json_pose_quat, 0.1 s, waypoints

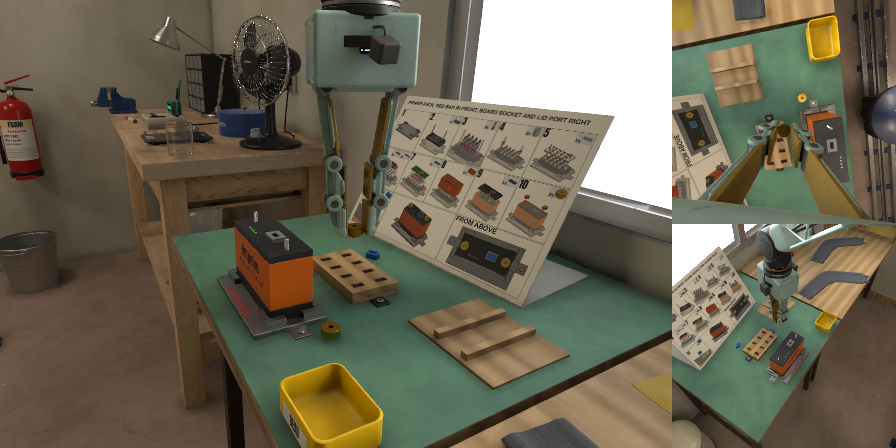R 910 -263 138, 1 -1 -100, -95 32 -1, 24. Camera 620 -736 325, 46 82 -34, 88 -48 2
{"arm": {"position": [0.910, -0.263, 0.138], "rotation": [0.002, -0.585, 0.811, -0.004], "gripper": 0.024}}

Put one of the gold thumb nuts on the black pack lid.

{"arm": {"position": [0.891, -0.225, 0.163], "rotation": [0.001, -0.743, 0.670, 0.002], "gripper": 0.014}}
